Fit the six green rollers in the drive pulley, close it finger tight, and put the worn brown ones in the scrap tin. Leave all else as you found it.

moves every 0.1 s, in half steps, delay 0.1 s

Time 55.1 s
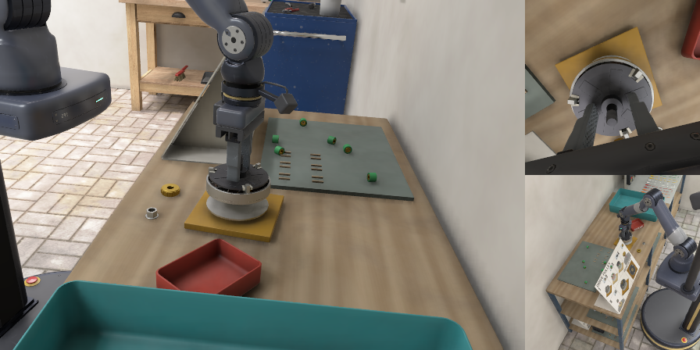C526 R496590435500600500470500404042e443472462

R500498500500500500467
hold
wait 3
R496480502
R497454503
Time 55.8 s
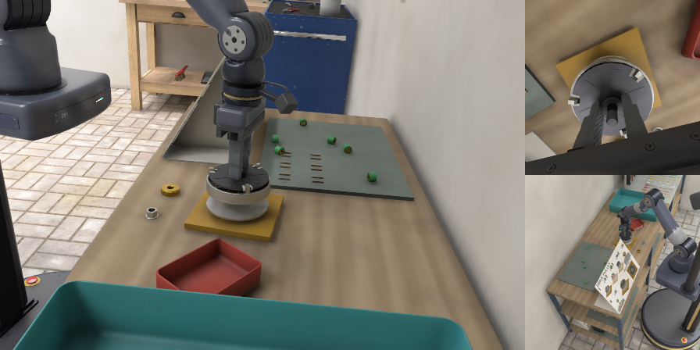C526 R497590435500600500470500404026e443472462

R497422503
R496404499
R488416489
R478448474
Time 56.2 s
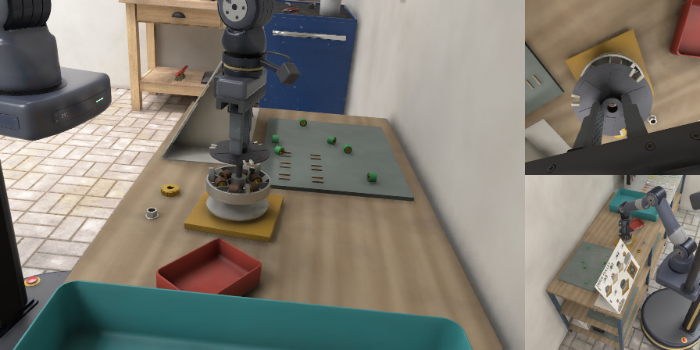C526 R496576436500600500470500404026e437465465

R459494456
R440526441
R432550435
R432560435
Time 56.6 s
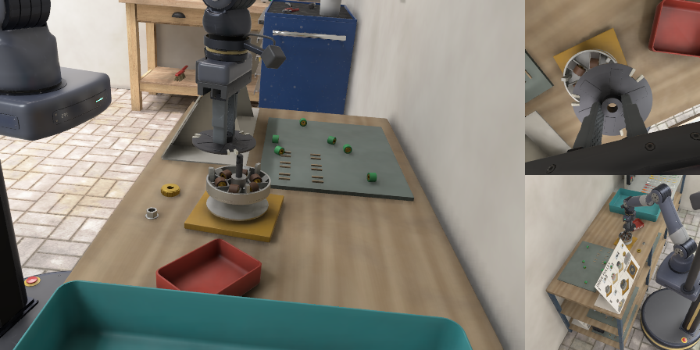C526 R488573427500600500470500404026e431462461

R433568440
R435572441
R441576444
R446580449
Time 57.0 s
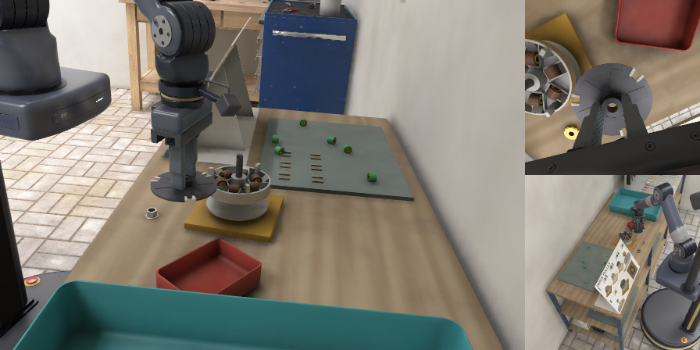C526 R474588413500600500471500404026e430467450

R461580463
R474576475
R488556489
R496530496
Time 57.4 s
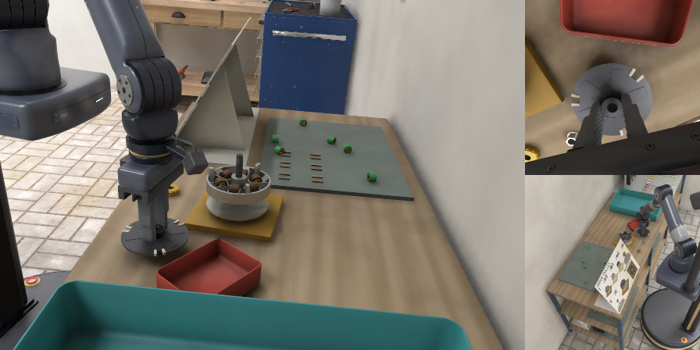C526 R465606404500600500470500404026e432478439

R500510500
hold
hold
hold
